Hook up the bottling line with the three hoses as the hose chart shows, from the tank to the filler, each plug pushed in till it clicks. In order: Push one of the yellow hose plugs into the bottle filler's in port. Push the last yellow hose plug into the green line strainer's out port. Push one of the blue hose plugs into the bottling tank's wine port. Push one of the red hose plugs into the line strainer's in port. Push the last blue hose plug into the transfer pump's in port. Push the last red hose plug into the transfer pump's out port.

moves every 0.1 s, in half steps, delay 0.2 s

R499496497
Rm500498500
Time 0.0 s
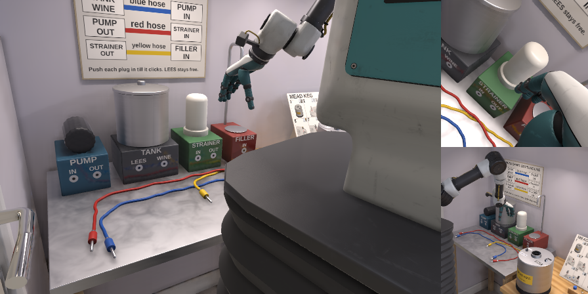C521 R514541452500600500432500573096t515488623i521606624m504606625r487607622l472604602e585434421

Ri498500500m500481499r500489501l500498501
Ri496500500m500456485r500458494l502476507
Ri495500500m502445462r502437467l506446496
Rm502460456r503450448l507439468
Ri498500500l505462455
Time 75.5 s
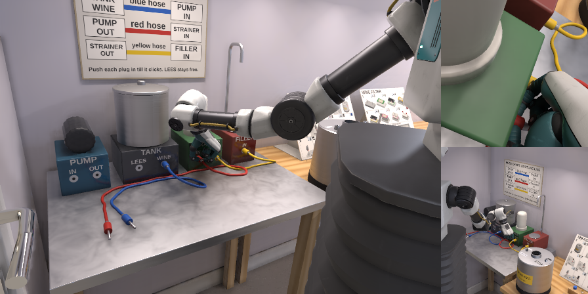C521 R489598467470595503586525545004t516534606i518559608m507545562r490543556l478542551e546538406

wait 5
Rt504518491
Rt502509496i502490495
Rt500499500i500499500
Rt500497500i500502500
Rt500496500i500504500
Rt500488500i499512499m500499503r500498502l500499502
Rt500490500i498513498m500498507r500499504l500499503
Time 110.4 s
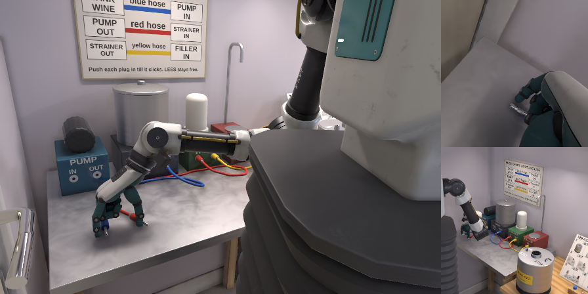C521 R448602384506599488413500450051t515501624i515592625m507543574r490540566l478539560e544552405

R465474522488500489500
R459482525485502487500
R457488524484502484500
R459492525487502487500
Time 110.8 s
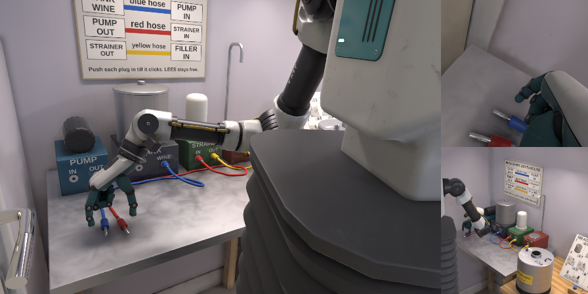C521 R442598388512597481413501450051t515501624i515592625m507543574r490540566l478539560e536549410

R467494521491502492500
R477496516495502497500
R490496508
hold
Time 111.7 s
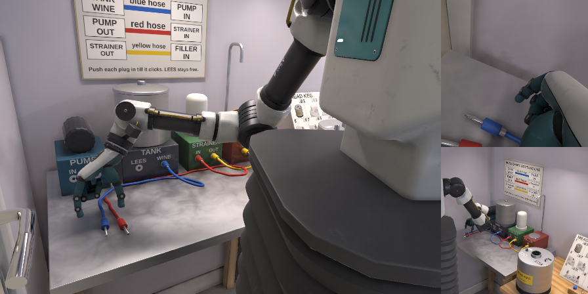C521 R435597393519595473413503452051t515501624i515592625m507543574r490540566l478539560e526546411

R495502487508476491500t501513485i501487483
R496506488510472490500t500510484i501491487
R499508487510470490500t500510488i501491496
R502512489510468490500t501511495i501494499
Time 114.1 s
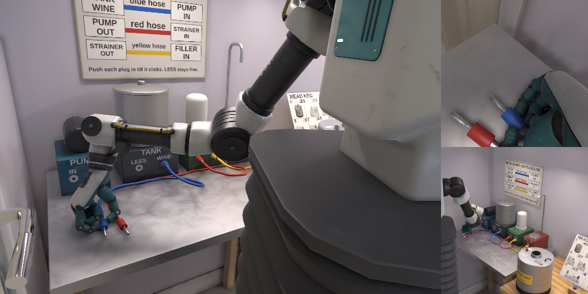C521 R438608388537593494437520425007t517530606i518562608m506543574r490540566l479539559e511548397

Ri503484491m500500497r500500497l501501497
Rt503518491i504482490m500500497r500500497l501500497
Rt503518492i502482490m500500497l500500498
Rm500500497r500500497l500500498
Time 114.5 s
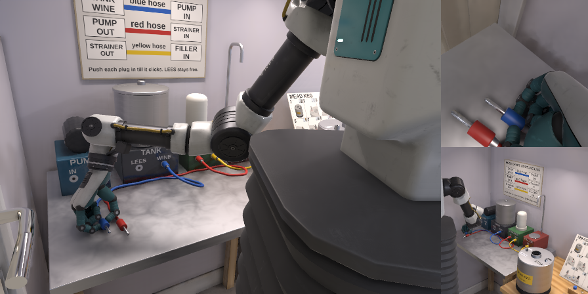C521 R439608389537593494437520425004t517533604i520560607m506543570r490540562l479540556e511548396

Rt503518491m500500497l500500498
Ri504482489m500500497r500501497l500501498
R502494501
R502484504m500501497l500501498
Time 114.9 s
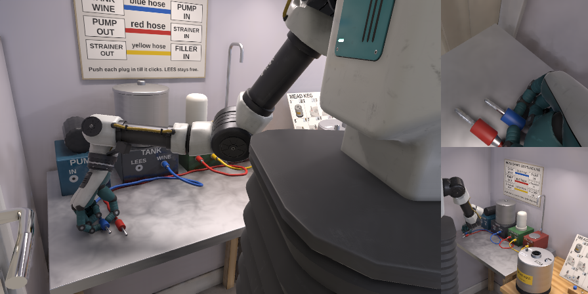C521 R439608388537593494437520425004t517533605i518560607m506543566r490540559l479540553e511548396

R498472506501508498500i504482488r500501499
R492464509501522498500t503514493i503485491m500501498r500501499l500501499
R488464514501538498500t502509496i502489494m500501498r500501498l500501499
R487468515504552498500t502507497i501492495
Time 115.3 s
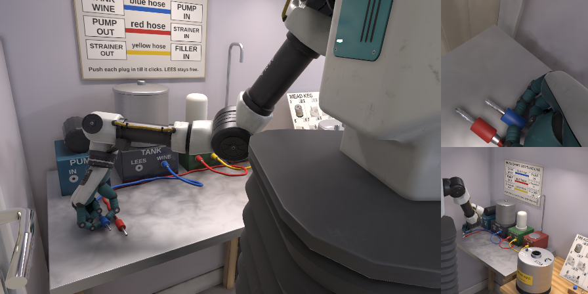C521 R438604390537593492432521429004t517533605i519560608m506544563r490541557l478541551e512548399

R486472517504564498500r499501499
R486476517505572496500r499502500
R486480517503578495500
R486482517503578495500
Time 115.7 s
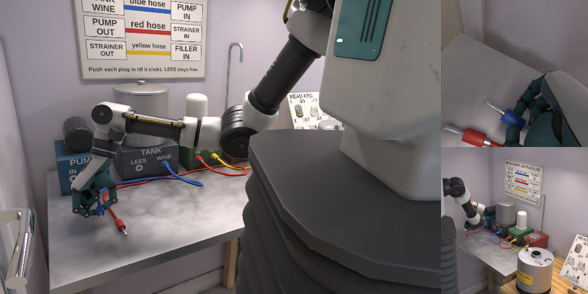C521 R435599393533592480410524462005t517533606i518560607m506545562r490542556l478542551e519548403

R484484516502578497500
R483484515501580496500
R483488515502580494500
R484488513502578494500t502507497m500500501
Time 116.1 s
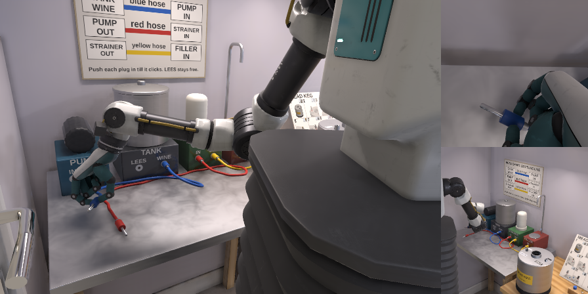C521 R432596395523592468404527507005t517533606i518560607m506545562r490543556l478542551e524550403

R485490511499578494500
R484490509499578494500t502508497i502490495
R484492509499580494500t502507497i502491495
R484494509499580494500
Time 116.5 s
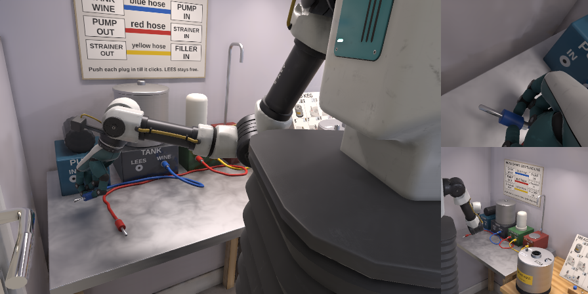C521 R427594398505591458426531560005t518533606i518560607m506545563r490543556l478542551e524553396

R486494507498578496500
R486492507498578496500
R488496507495578497500
R488496504495580497500
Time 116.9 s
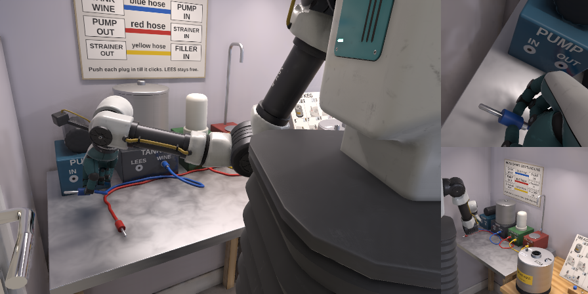C521 R423594400485590460468534588005t518533606i519560607m506545563r490543556l478542551e519554388

R490496500495580497500
R490496500496580499500t501508497i501490495
R490498500496580499500i501491495
R491500499496580499500t502507497
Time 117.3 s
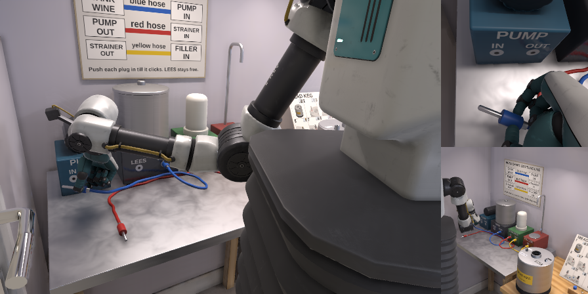C521 R421593402469589468512537592005t518533606i519560607m506545563r490543556l478542551e512552381

R491500496496578499500
R491502496496578502500t503508496i502490494
R490504500496572502500t503510495i503488493
R489508502496560502500t503512494i503487492
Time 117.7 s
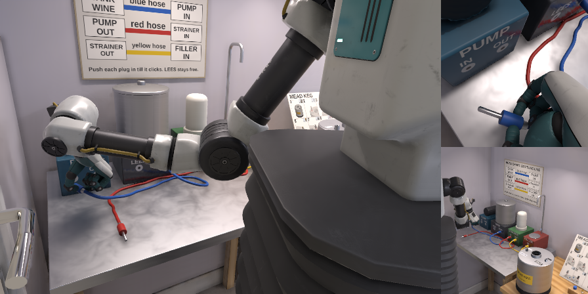C521 R418594402456589485557540572005t518533606i518560608m506545563r490543556l478542551e503548376

R488512507499542502500t502515493i502485491
R489516512t502513494i500487492
R492512512500508500500t503515492i500485490
R497504508t504513494i500487492
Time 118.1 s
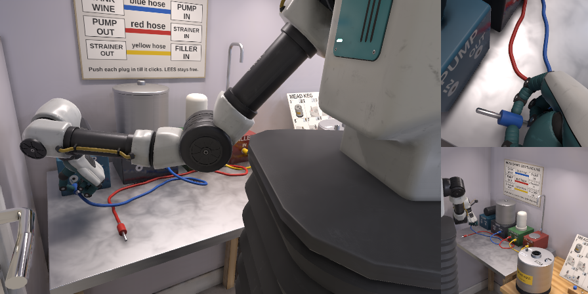C521 R415597404452588502578542546005t517533606i521560607m506545563r490543556l478542551e496543375

Rt503515492i503486491
Rt503517491i502484490
Rt503519489i498482488
Rt504519489
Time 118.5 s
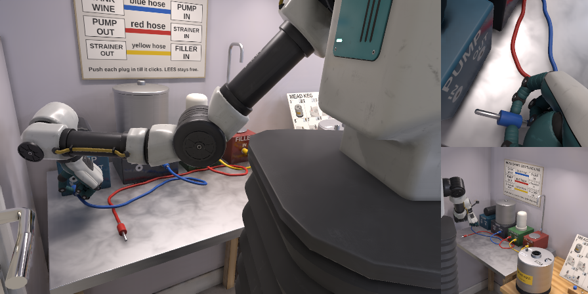C521 R414598406452588502579542545005t517533606i522559607m506545563r490543556l478542551e495542375

hold
Ri503482488
R504496498
hold
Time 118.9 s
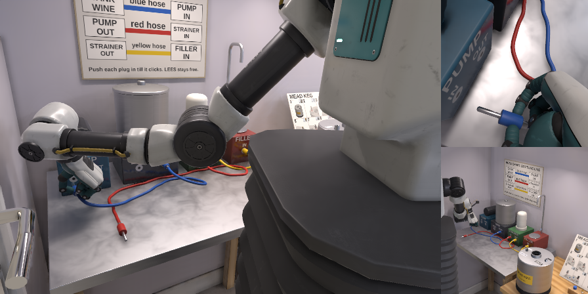C521 R414598406452588502579542545004t518533606i519559607m506545563r490543556l478542551e495543375

hold
hold
hold
hold
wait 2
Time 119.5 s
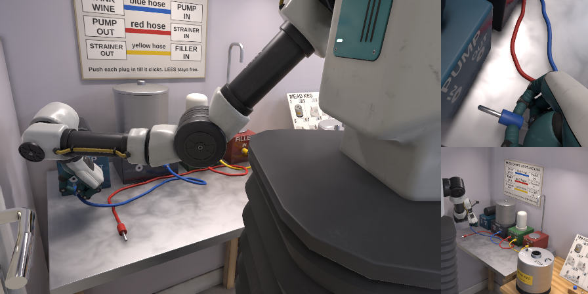C521 R414598406452588502579542545004t519533606i518559607m506545563r490543556l478542551e495543375

hold
hold
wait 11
R498496503502504501500
R493496510503508502500
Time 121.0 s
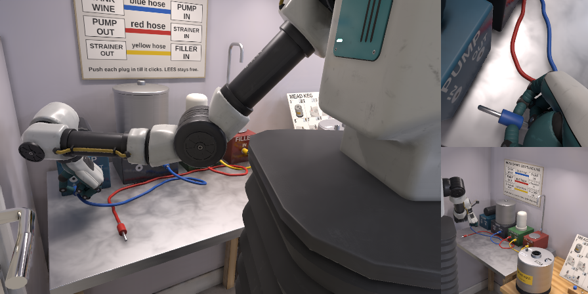C521 R414598406452588502579542545004t519533606i518559607m506545563r490543556l478542551e495543375

R488496518503510502500
R487496523502510501500
R489494519502506501500
R494496513
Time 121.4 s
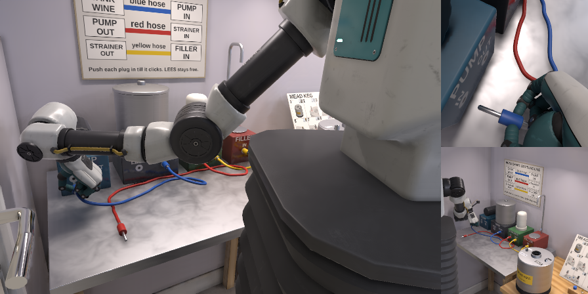C521 R412598409452587506581542542004t519533606i518559607m506545563r490543556l478542551e492540376

hold
hold
hold
hold
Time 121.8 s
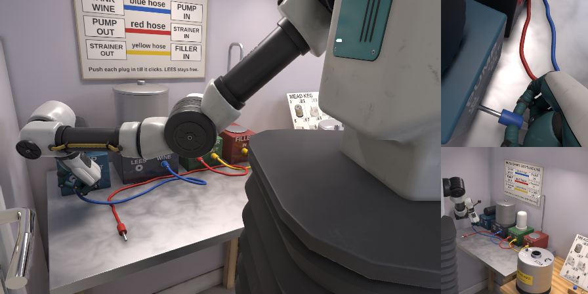C521 R411598411451587507581542541004t519533606i518559607m506545563r490543556l478542551e491539377

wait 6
Rt501518489i504483489
R501496503
R499496504
R497496508
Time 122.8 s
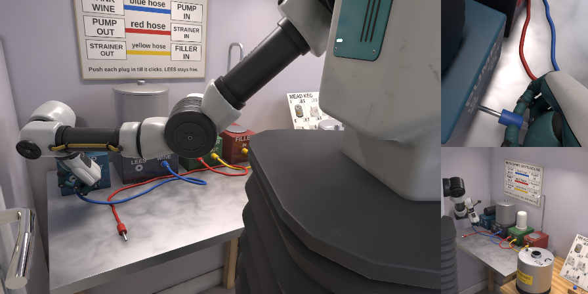C521 R411598411451587507581542541004t519533606i518559607m506545563r490543556l478542551e491539377

R497496508
R496496509
R496496509
R495496511
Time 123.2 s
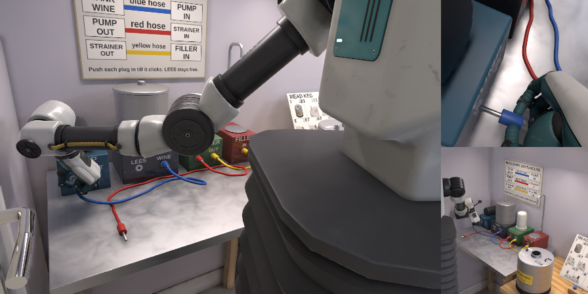C521 R410598413451587507581542541004t518533606i518560607m506545563r490543556l478542551e489538378

R496496509
R496496509
R496496509
R494494513
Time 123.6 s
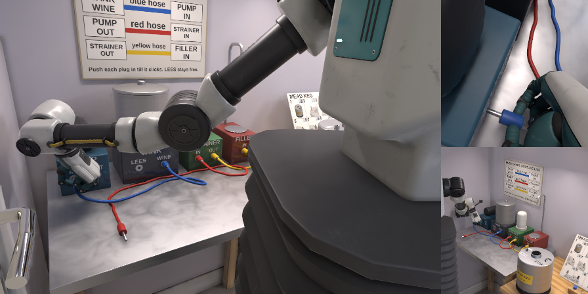C521 R409598414451587507581542541004t518534606i518560607m506545563r490543556l478542551e488536379

R493496514
R493496514
R494496513
R492496516
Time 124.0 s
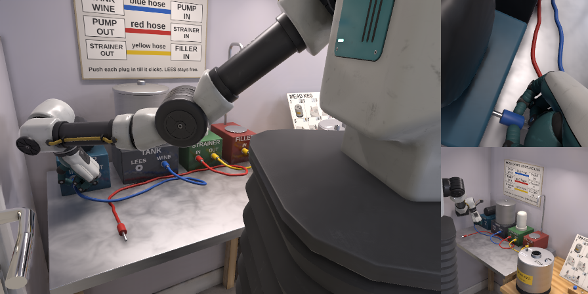C521 R408598416452587507581542541004t517534605i518560607m506545563r490543556l478542551e486534379

R491496520
R490496522
R489496524
R488494525502500501500
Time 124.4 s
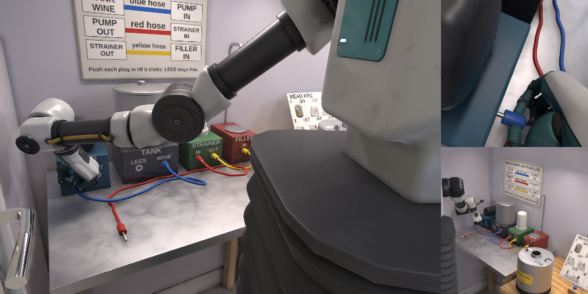C521 R407598417452587506581542541004t515534605i518560607m506545563r490543556l478542551e484532380

R486494527
R493494517502500501500
R500494507
R503494502
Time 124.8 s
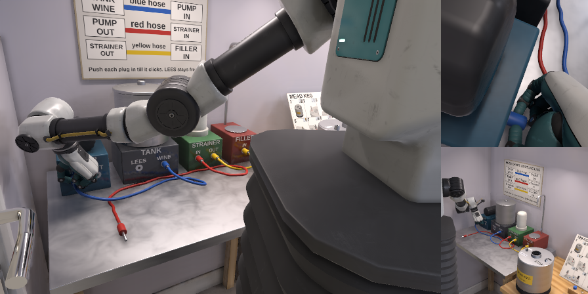C521 R406598419451587507581542541004t515534605i518560607m506545563r490543556l478542551e482530380

R506494499502502501500
R505494496
R506494495
R504494498
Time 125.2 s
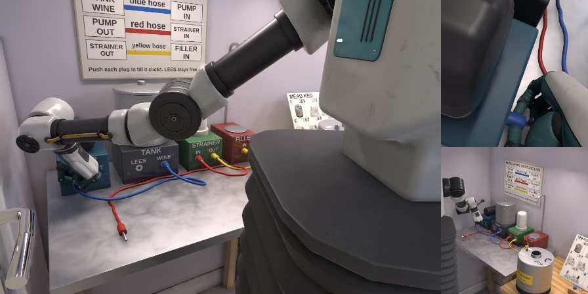C521 R406598419451587508581542540004t516534605i518560607m506545563r490543556l478542551e484532380

R503496502
R502496504
hold
hold
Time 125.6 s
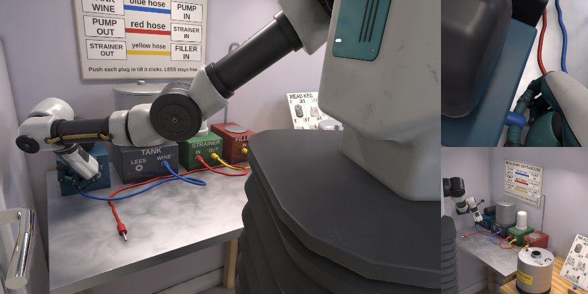C521 R406598419451587508581542541004t516534605i518560607m506545563r490543556l478542551e484532380

Rt503515493i503484491
Rt501507497i501493497
Rt500499500i499500500
R502496501t500497500i499502500
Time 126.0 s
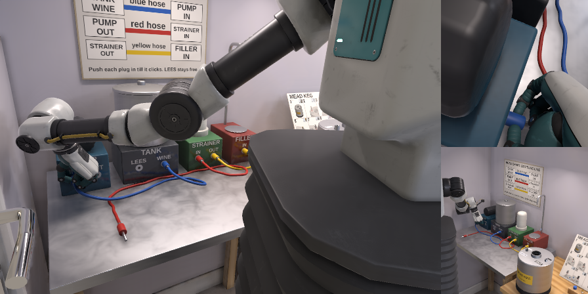C521 R406598419451587508581542540004t516534606i519560608m506545563r490543556l478542551e484532380

Rt500495500i499504499
Rt500491500i499511499m500499504r500498503l500499503
Rt501489502m500498507r500499503
Rt501494500i499506500m500498507r500498506l501498506
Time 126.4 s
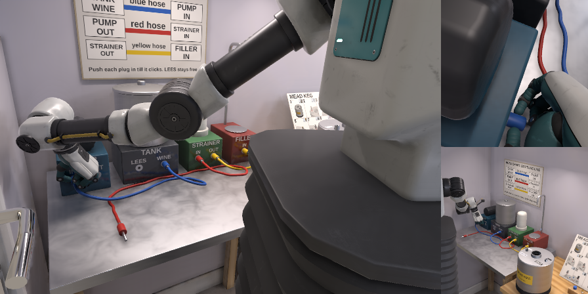C521 R406598419451587508581542540016t516526606i517569607m506544565r490542557l478541552e484531380

Rt501498500m500500506r500499504l501499503
R508490496m500500505
R514482493r500500502l500500502
R523472491500492500500r500500502l500500503
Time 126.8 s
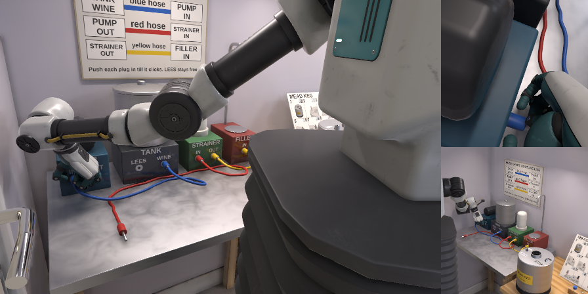C521 R407597419451587508581542540021t517522606i517572607m506543573r490541562l478540556e484532380

R531466490501480498500r500500502l500500502
R537466489503458495500r500500502l501500502
R538468487506438495500
R532474488506426495500
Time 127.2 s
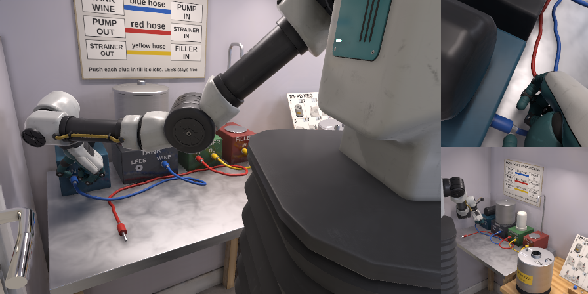C521 R413592417452588500573540556021t517522606i517572607m506543574r490541565l479539559e493540382

R530480489508422496500r500499501
R526486486508422496500
R526490486509420497500
R526492486511420498500
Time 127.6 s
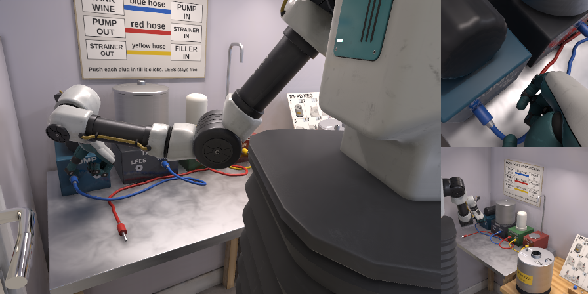C521 R418589414460590481535534587021t517522606i517572607m506543574r490540566l479539560e506548385

R528494488510420500500
R527494485509422501500
R528494483509422504500
R530496481509420504500
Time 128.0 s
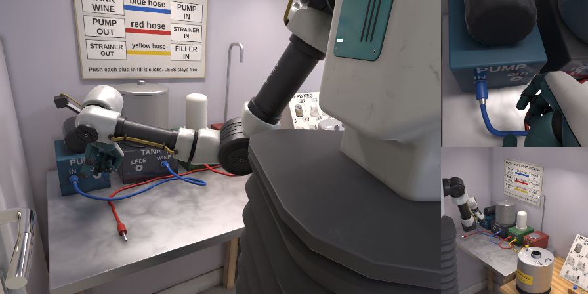C521 R424588411474591469485528595021t517522606i517572607m506543574r490540566l479539560e518553391

R531498480508420506500
R530500477508420506500
R530502474507420507500
R528502473504422508500
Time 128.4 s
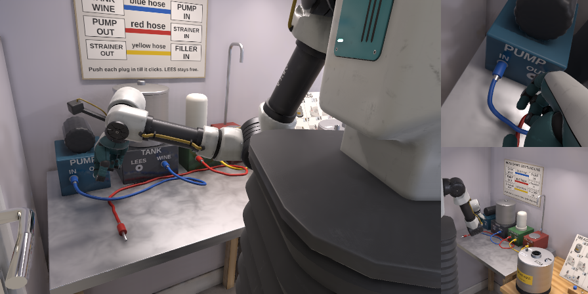C521 R430588407490593465436521574021t517522606i517572607m506543574r490540566l479539560e530553400

R528504473503420509500
R528506473503420509500
R527508470503422509500
R526508469500422510500
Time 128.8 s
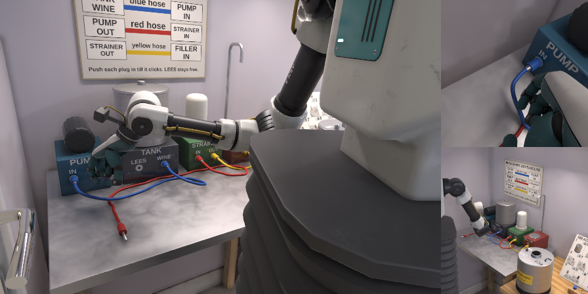C521 R435590402502594465408515537021t517522606i517572607m506543574r490540566l479539560e538549411

R525508471499422509500
R524510472496422509500
R523512470496422509500
R523514470494434508500
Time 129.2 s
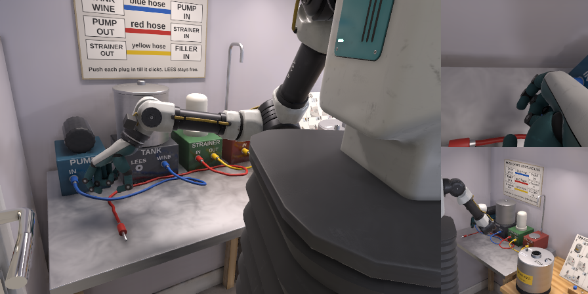C521 R442592396514594470403508478021t517522606i517572607m506543574r490540566l479539560e539544418

R523516470497448505500
R520520475498468503500
R514522480
R510518490498496499500
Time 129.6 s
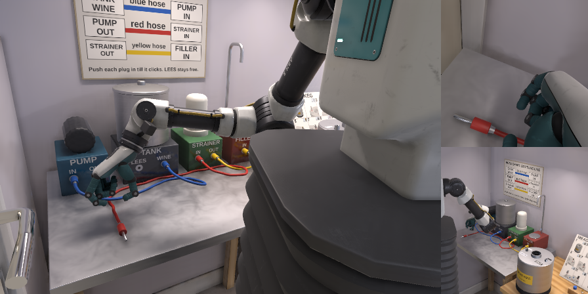C521 R445596391519595474414504450021t517522606i517572607m506543574r490540566l479539560e536545417

hold
hold
hold
hold
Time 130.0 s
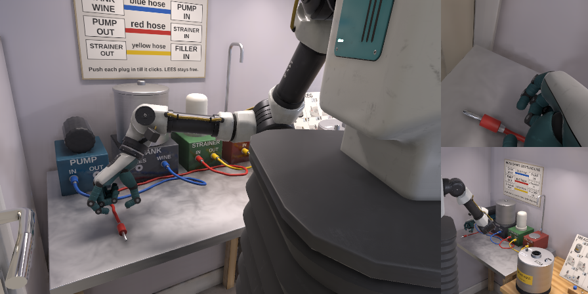C521 R446598390520594474415504448021t517522606i517572607m506543574r490540566l479539560e536546416

hold
R499498497
hold
hold
R498498499
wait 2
R506506492
R511518483502502501500
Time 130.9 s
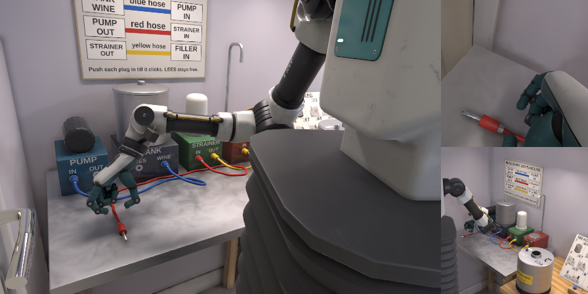C521 R446598390520594474415504448021t517522606i517572607m506543574r490540566l479539560e536546415

R516532477
R517538475502504501500
R514534480
R511524488
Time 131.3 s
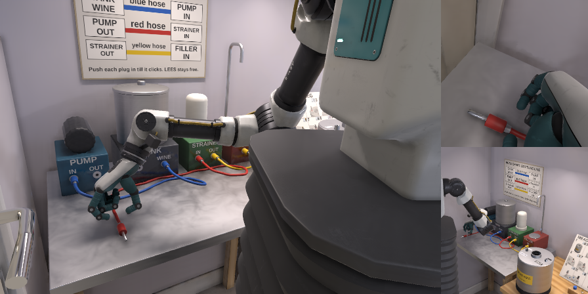C521 R448603387520595474414504449021t517522606i517572607m506543574r490540566l479539560e538549411

R506516495
R503510495
hold
hold
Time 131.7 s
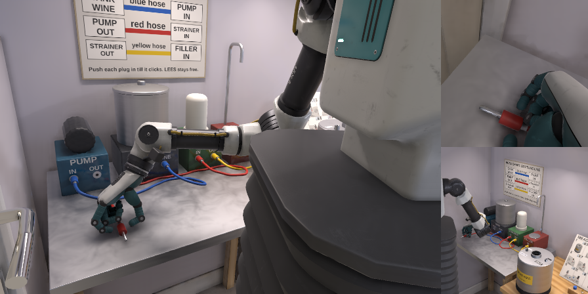C521 R450608385519595474413504450021t517522606i517572607m506543574r490540566l479539560e540550408

hold
Rt500505500i500495500
R498498499
hold
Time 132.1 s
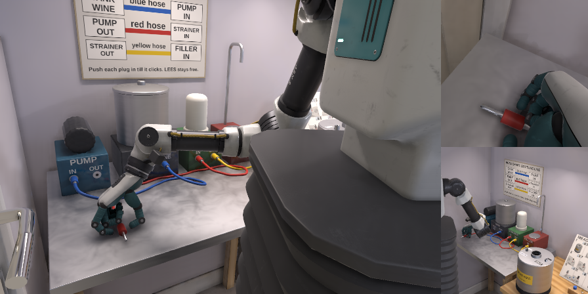C521 R450609385519595474413504450019t517523606i517571607m506543574r490540566l479539560e540551408

Ri500495500
R500498500t500501500
Rt501502500i501495500
Rt501503500i501495500
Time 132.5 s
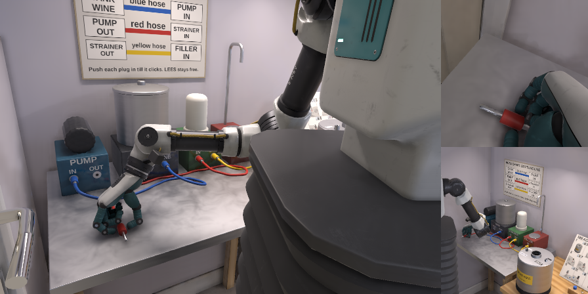C521 R450609385519595474413504450011t517527606i518564607m506543574r490540566l479539560e539551408

R500498500t500504500i500495500
Ri500495500
Rt500499500i500499500
Rt501506497i502493496m500500499r500500499l500500499
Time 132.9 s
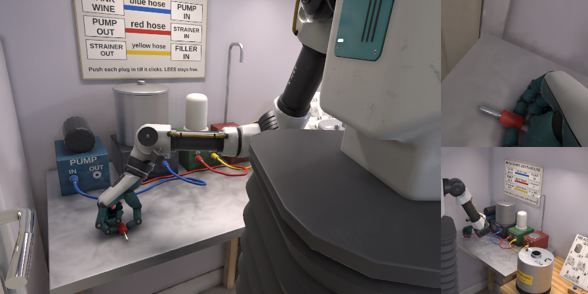C521 R450609385519595474413504450006t517530607i518560608m507543574r490540566l479539560e539550408

Rt502515493i503487492m500500497r500500497l500500497
Rt502520489i503483488
R499494497t502518490i502483489m500500497r500500497l501500497
R501486498t502519490i501481489m500500497r500500497l501501498
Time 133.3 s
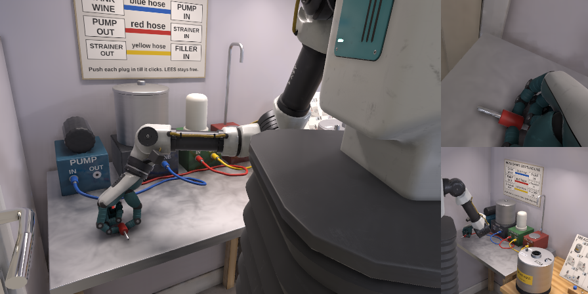C521 R450609385519595474413504450004t518532605i521559607m507543571r490540564l479539557e539550408

R499476502500502500500i502481489m500500497l501501498
R495468507500510500500m500500497r500500497l500500498
R491464513501522498500m500500497l500500498
R488466518501540498500m500500497r500501497l500500498
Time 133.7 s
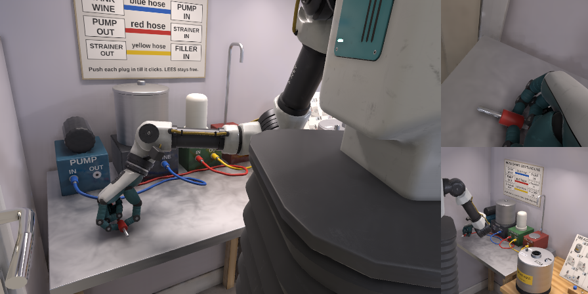C521 R449605386518595473412504452003t517533606i519559608m507543568r490540560l479540555e540549410

R486470520502554497500
R486474520505564496500m500501498r500501498l500501498
R485476521503572495500
R483478522503576495500
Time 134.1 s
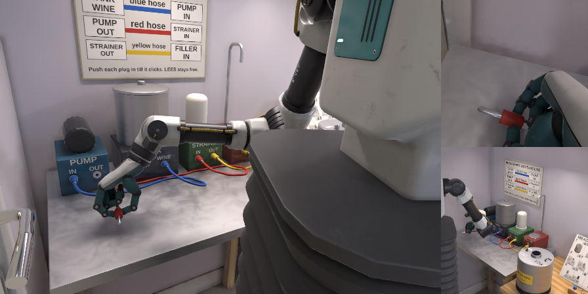C521 R446600390511595470402506484003t517534606i519559608m507544565r490541558l479540552e545549412

R483480522502578494500t504518490i504480487m500501499r500501499l500501499
R483480522502580494500
R481482524502580494500
R480484523502578494500r499502499
